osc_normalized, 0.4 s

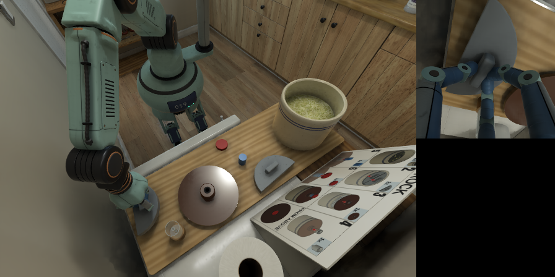R 472 -290 76, 0 0 -100, 10 100 0, 9, tips 0 -20 145, 6 7 141, -6 7 141. Base. Camera 732 -158 647, -52 20 -83, 46 88 -8

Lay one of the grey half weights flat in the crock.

[-0.008, 0.018, 0.122, 0.002, 0.000, -0.014, 1.00, 0.000, 0.000, 0.000, 0.000, 0.000, 0.000, 0.000, 0.000, 0.000, 0.000, 0.000, 0.000]
